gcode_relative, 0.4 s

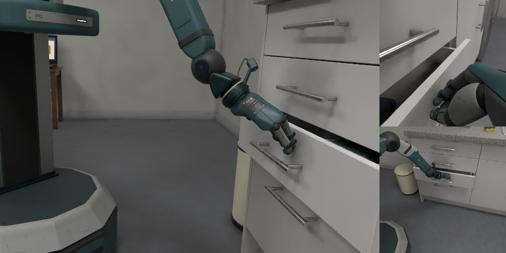R 775 136 546, 34 57 -75, 81 -58 -7, 5, tips 15 36 124, 21 56 126, 4 57 125. Camera 972 -556 738, -53 82 -23, 83 55 5

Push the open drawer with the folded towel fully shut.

G91 G1 X30.2 Y31.9 Z0.0 A0.9 B-3.1 C1.3 S5.7
M100 (index) -0.4 1.4 0.0
